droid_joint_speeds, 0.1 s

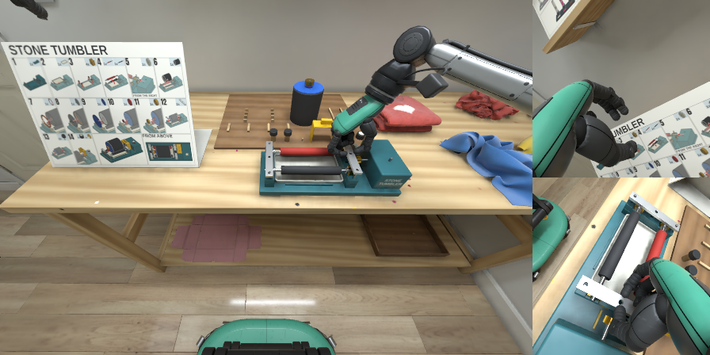R joints 103 51 -81 89 107 -88 -46, 531 -210 71, -13 -29 -95, 4 95 -30, 4, tips 18 34 106, 18 61 108, 7 45 64, -10 42 57, -22 41 52. L joints 146 76 -95 114 64 -73 49, 574 336 353, 48 9 -87, -86 -15 -49, 38, tips 15 -20 125, 24 -73 125, 6 -73 125, -10 -40 66, -21 -39 59. Torso joints 143. Base. Head 0 34. Camera 201 0 374, 65 0 -76, 0 -100 0

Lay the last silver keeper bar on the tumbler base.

[-0.01, 0.00, -0.01, 0.03, -0.06, 0.01, -0.03, 1.00, 0.000, 0.000, 0.000, 0.000, 0.000, 0.000, 0.000, 0.000, 0.000, 0.000, 0.000, 0.000, 0.000, 0.000, 0.000, 0.00, 0.00, 0.00, 0.00, 0.00, 0.00, 0.00, 0.61, 0.000, 0.000, 0.000, 0.000, 0.000, 0.000, 0.000, 0.000, 0.000, 0.000, 0.000, 0.000, 0.000, 0.000, 0.000, 0.000, 0.000, 0.000, 0.00, 0.00, 0.00]
